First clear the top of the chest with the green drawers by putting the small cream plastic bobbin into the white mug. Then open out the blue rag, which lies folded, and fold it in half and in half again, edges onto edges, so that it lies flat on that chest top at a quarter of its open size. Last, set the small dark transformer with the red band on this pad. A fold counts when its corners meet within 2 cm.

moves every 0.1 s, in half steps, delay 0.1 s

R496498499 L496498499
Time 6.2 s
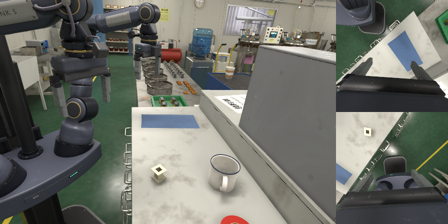C526 R457555362500600500443500418110e381513349 L487555446500600500557500582110e414514467

R496494499 L496492499
R498480499e500482500 L498478499e500482500
R497462501e500464500 L498462499e500464500
R497450501e500454500 L496450501e500454500
R496448499e502456501 L496448501e500456500
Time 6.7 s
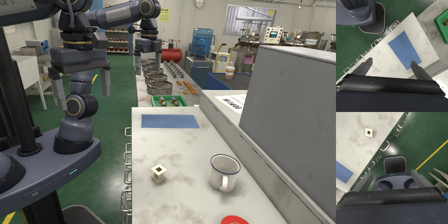C526 R457549362500600500443500418110e381510349 L488549446500600500557500582110e415510467

R496450499e500456500 L496450499e500456500
R496464499e498456499 L496464499e498456499
R496480499e496468499 L496480499e496470501
hold
hold
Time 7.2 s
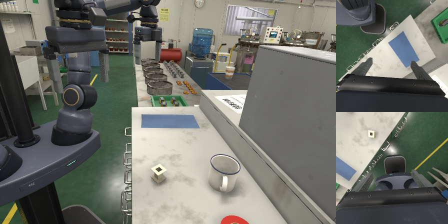C526 R456540361499600500443500418110e381498349 L487540446500600500557500582110e414499467

hold
R497498501
hold
L501502498
L510510489503500499500
L526522473507500498500
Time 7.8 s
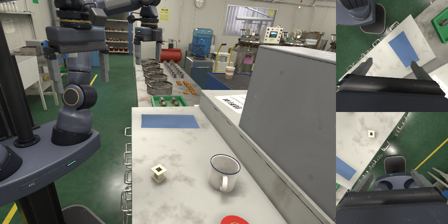C526 R456540362499600500443500418110e381499349 L488541445500600500557500582110e415499467

L542536455510502495500
L556550438511504493500
L562564419511506491500
L563578399510508489500
L558588382504510487500e595516472
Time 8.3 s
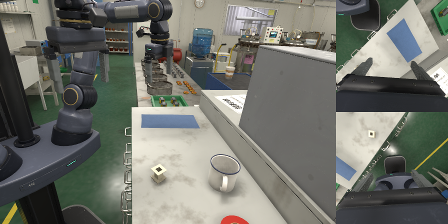C526 R457540362500600500443500418110e381499349 L503556427506599510560488579110e434500463

L548594366499512485500e600524470
L532596357492514487500e599532469
L513592351485516489500e593536465
L494584353480516491500e587540465
L480572361477514494500e576542468
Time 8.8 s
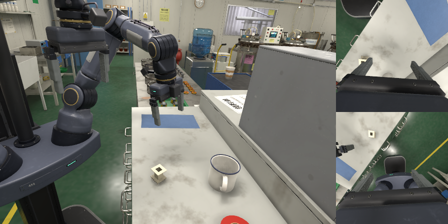C526 R457540362500600500443500418110e381498349 L511581391517599502568487572110e459509454

L470562372476514496500e567542469
L465546394477510499500e552536475
L467530422480508502500e538528481
L475520448487506502500e525522487
L487508475e513512494
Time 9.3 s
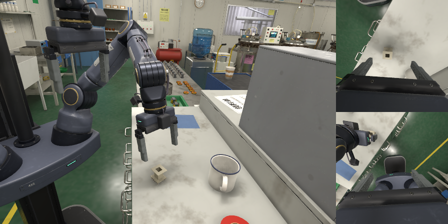C526 R457540362500600500443500418110e381498349 L505592366516597484574499567110e472517448

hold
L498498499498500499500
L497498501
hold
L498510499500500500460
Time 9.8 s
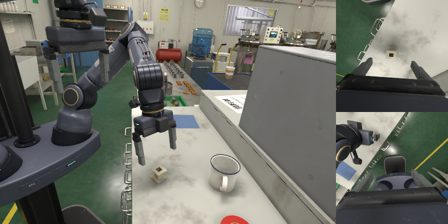C526 R457540362499600500443500418110e381499349 L504593365516597482574500567110e472518448

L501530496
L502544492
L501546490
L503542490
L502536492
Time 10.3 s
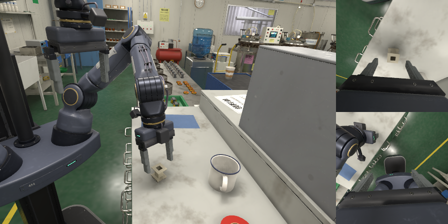C526 R457540362499600500443500418110e381499349 L505602363516597482574500567072e475520446

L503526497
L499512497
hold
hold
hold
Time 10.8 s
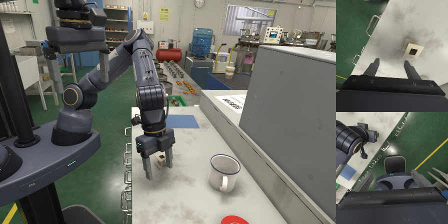C526 R457540362499600500443500418110e381499349 L506607362516597482574500567070e478522444

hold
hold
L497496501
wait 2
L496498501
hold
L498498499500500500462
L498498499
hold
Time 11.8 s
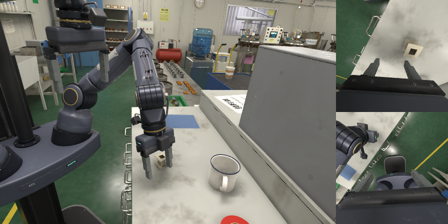C526 R457540362499600500443500418110e381499349 L506606362516597482574500567070e477522444

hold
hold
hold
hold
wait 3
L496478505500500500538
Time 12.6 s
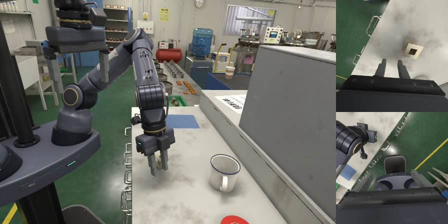C526 R457540362499600500443500418110e381499349 L506606362516597482574500567032e477522444

L494460511
L494456523498504499500
L497462541500508500500e480486542
L501478555500512500500
L503494560500514500500
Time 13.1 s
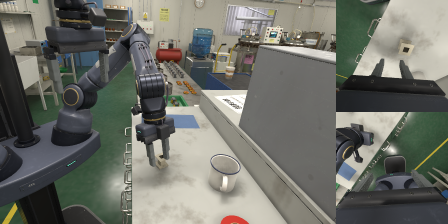C526 R456540362499600500443500418110e381499349 L505599367516597481576500565050e473519450

L502502551500512500500
L500500540500510500500
L499498523
hold
hold
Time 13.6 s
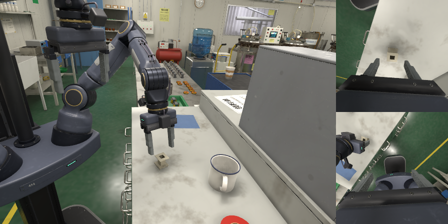C526 R457540362499600500443500418110e381499349 L506598379514597479582501557070e468516459

hold
L501518496503502499500
L504536493
L503542490
L502534492500502500500
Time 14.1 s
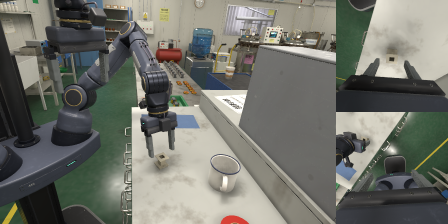C526 R457540362499600500443500418110e381499349 L507603378514597481582500557070e471519457

L499520496
L498506499
hold
hold
L498498499500500500462
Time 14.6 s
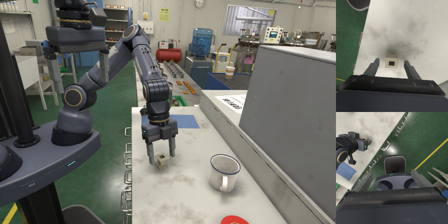C526 R457540362499600500443500418110e381499349 L507607377514597480583500556070e473520456

hold
hold
hold
hold
hold
hold
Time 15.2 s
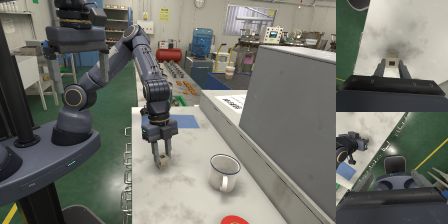C526 R457540362499600500443500418110e381499349 L507607377513597480583500556035e473520456

hold
L508476496500498500500
L520450492500496500500e499498502
L531428489501496498500e499498497
L540418488501494498500
L549412485498494499500
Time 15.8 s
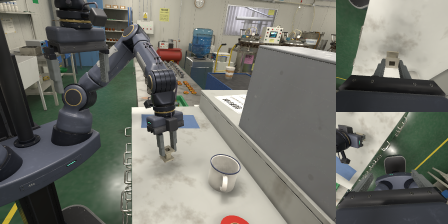C526 R457540362499600500443500418110e381499349 L514594375515597481581499559035e472519455

L556422483498492499500
L570446479500490500500
L585472473501490498500
L594492470501490498500
L594502470501488498500
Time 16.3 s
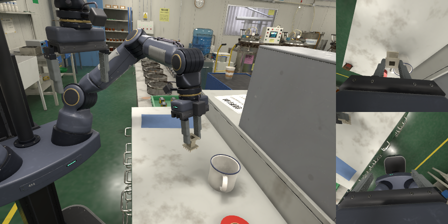C526 R457540362500600500443500418110e381499349 L534582369515597482576500565035e480525444

L593506472501488498500e545560428
L585506473499490497500
L568506478499492497500
L545502483501494498500
L521500492
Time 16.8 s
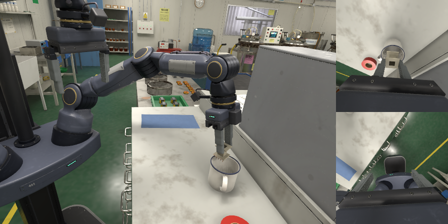C526 R457540362499600500443500418110e381499349 L553583364517597483571500571035e487537430

L505498497
hold
hold
L497518497498500499500
L497538495
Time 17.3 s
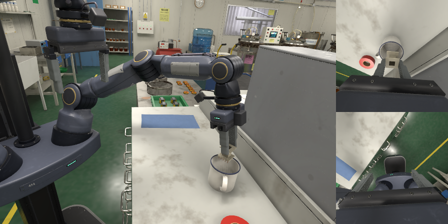C526 R457540362500600500443500418110e381498349 L555584363518597483570500571035e488539426

L497554495
L499562496
L499562497
L499558497
L499548496
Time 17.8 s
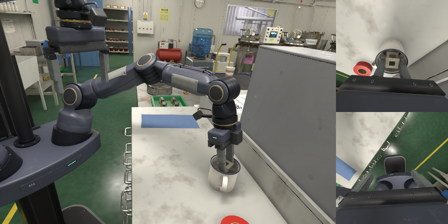C526 R457540362499600500443500418110e381499349 L556601362518597483570500571035e491543429

L501538496
L501518498
L498504499500502500500
L496498501
hold
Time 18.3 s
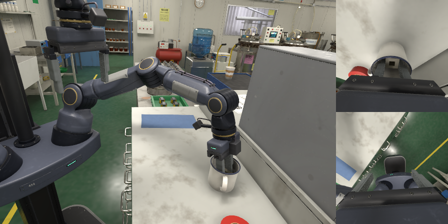C526 R457540362499600500443500418110e381499349 L556606361517597482571500571035e492545428

hold
L498498499500500500510
L498498499500500500503
hold
hold
hold
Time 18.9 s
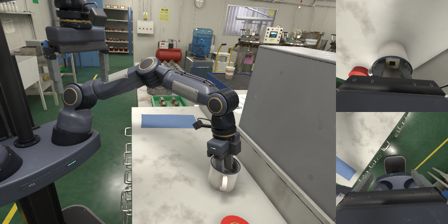C526 R457540362499600500443500418110e381499349 L556606361517597482571500571038e492546428

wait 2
L492480504
L489462507
L489450509e494484506
L489450509e496488505
L489454509502498501500
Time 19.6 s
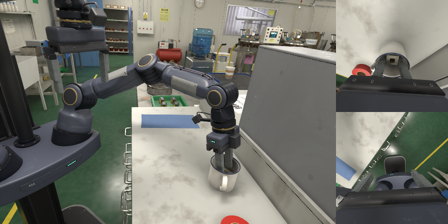C526 R456540362499600500443500418110e381499349 L555599363517597482571500571038e490542430

L490462505
L493476502
hold
hold
hold
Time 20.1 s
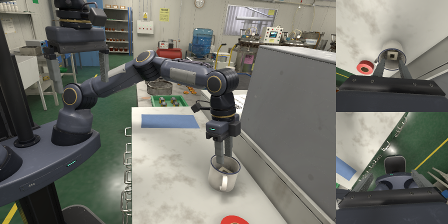C526 R457540362499600500443500418110e381499349 L554592364517597483570500571038e489540430

R503510524499496497460 L495470503500500500517
R509524549499490496460 L493444508501502498500
R516534573499486496460 L489436528503516497500
R520536580500484494500 L486452548509530497500
R521538589498482493500 L486472575516548495500
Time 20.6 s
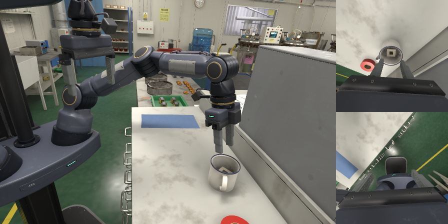C526 R460547375503600499450501413097e384499353 L552582369517597484578497563055e487535433

R520536587498482493460 L485492590519560494500
R521536589498480493472 L486502601521568492500
R522534587499480491500 L483504602521570492500e483484577
R522534587499480491500 L483502602521568492500e482486574
R522536587501480492500 L483502602523568493500
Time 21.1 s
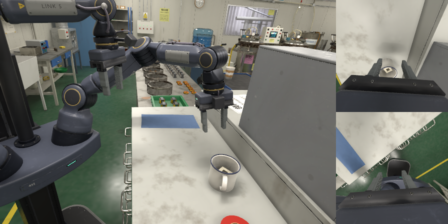C526 R466557398509600498467501406055e391502364 L549582395517598493598484507055e482529453

R521534585500482494500 L487502599521566492500
R521534585500482494500 L487502597521568492500
R521536589498482493500 L486502601521570492500
R522536587499482491500 L487502599523568493500
R521536585499480491500 L485502596521568492500e457484555
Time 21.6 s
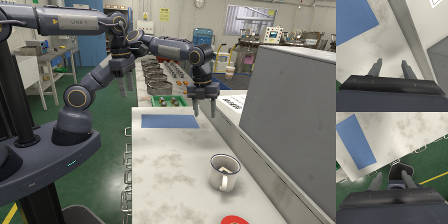C526 R473566421515599499483502402055e399508377 L546583421522598500582482446055e471523469

R520536580501480492500 L487504592521566492500e453486554
R521540585500482494500 L487508597521562492500e450486551
R522544587500484494500 L487510599519558494500
R522552594498486493500 L485516604516552495500
R523558598498486493500 L483520608515546494500
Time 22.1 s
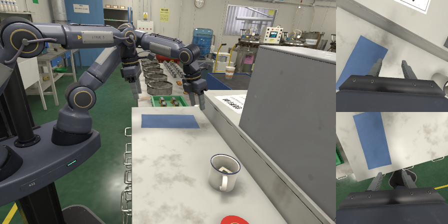C526 R479578444521598501498501400055e407520392 L543586447529596503541491409055e457519482

R523562598500486494500 L485524609515544494500
R523558590500486494500 L486524601512540496500
R516544566501490496500 L488518574509530497500
R508532545501494498500 L489512551507520498500
R504512520 L493504521504510499500
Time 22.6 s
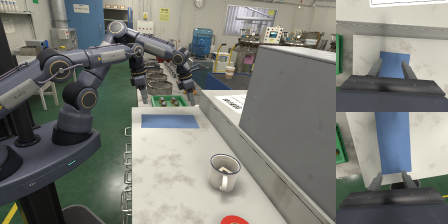C526 R484591465524597502508500400055e414543409 L540592470533594503510499401055e447518489

hold
L498498499
hold
hold
hold
R493498496
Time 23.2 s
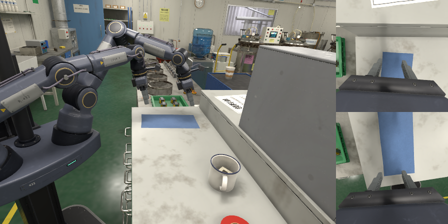C526 R485592466524597502509500400055e415546410 L540592470533594503509500400055e447518489

R491498495
hold
hold
hold
R496522501 L498520499500502500500
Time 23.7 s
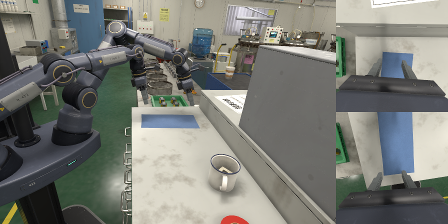C526 R484592465524597502509500400055e414544409 L540592470533594503509500400055e447518489

R496546501 L498544499e513522519
R497564501 L498562499499502497500e516530522
R497564501501502498500 L500562500499502497500
R496558501 L498556499
R497542501 L498542499
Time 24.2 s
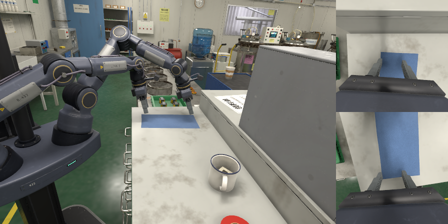C526 R484606466524597502508500400055e414544409 L541606471534594502507500400055e450524493

R498538499 L496536499
R496534499 L496530499
R496520499 L496520499
hold
hold
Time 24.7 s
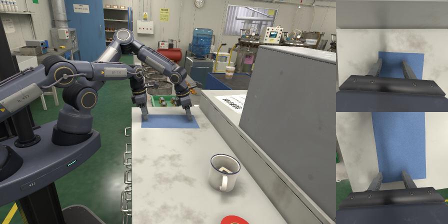C526 R484613466524597502508500400055e415545409 L540613470534594502508500400055e453526494

hold
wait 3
R498498499
hold
hold
hold
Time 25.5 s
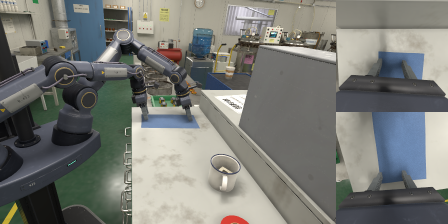C526 R484613466524597502508500400055e415546409 L540613470534594502508500400055e453526494

R496500499 L498498499
R496502499 L498500499
R498504499 L498502499
R498504499 L500504500
R498504499
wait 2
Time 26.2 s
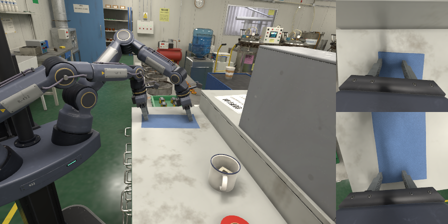C526 R484614466525597502508500400055e415546410 L541613470534594502507500400055e453527494

R498504499500500500490 L498502499500500500490
R499504497500500500490 L498504499500500500490
R499504497500500500490 L499504497500500500490
hold
R498504499500500500490 L498504499498500499490
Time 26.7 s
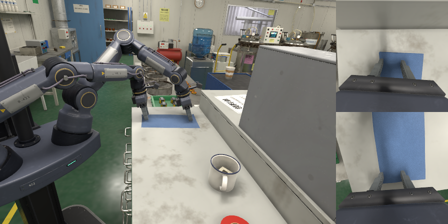C526 R485614466525597502508500400045e415546410 L541613470534594503507500400045e453527494

R498504499500500500490 L498504499498500499490
R499506497500500500490 L498504499500500500490
R499506497500500500490 L498504499500500500490
R496504499500500500490
R496506499499500502490 L496502499497500501490
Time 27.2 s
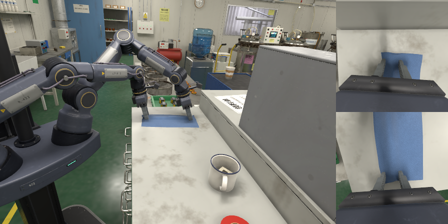C526 R485614466525597502507500400036e415547410 L541613470535594503507500400036e453527494

R498506499499500502490 L498504499497500501490
L498504499500500500490
R496506499500500500490 L496504499500500500490
R496506499500500500490 L499504497500500500491
R497506497500500500491 L498504499500500500491
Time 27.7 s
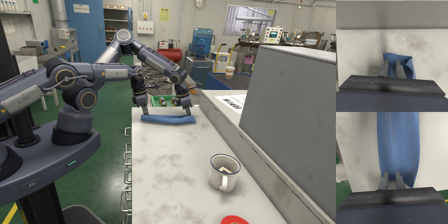C526 R485614466525597502507500400018e415547410 L541613470535594503507500400012e453527494

R494506498500500500491 L498504499500500500494
R494506498499500502493 L497504501500500500494
R494506500499500502493
R492506498499500502493
hold
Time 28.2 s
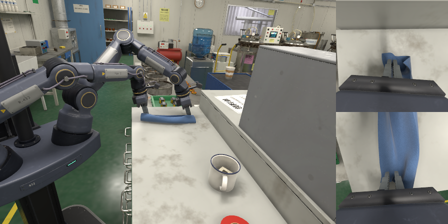C526 R485614466525597502507500400013e415547410 L541613470535594503507500400004e453527494

hold
R494506498 L500504500
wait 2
L497504501
hold
R494506500
hold
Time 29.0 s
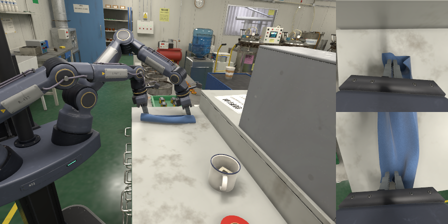C526 R485614466525597502507500400013e415547410 L541613470535594503507500400004e453526494

hold
R494506498499500502540
R494506498499500502540
R494506498499500502540
R494506498499500502540
R494506498500500500534
hold
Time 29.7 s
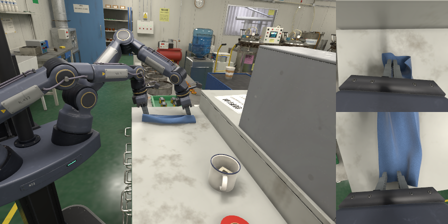C526 R485614466525597502507500400042e415547410 L541613470535594503507500400004e453526494

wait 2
R496506499
hold
R497504497
hold
R496504499
R496504499
R497504497
hold
R496504499
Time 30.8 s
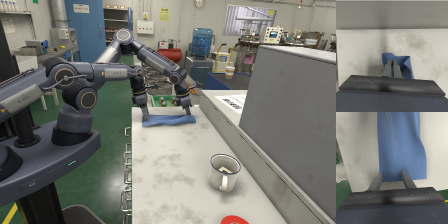C526 R485614466525597502507500400054e415547410 L541613470535594503507500400004e453526494

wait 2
R497494497
R495488496
R496494492
R497506491
R499510491
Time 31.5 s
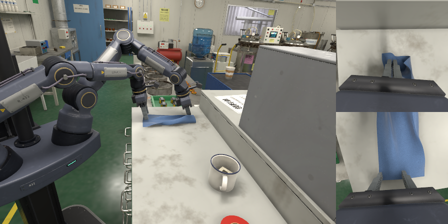C526 R484613466525597502508500400054e415545409 L541613470535594503507500400004e453526494

hold
hold
hold
hold
hold
